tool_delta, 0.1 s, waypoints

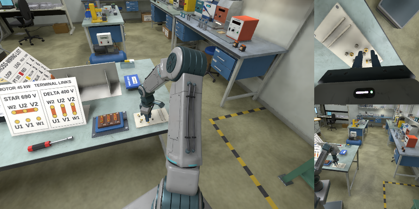R -55 670 599, 0 100 0, -30 0 -95, 23. Base. Camera 722, 0 68 73, 100 0 0

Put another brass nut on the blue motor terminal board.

R498501500500500499500 B500500500
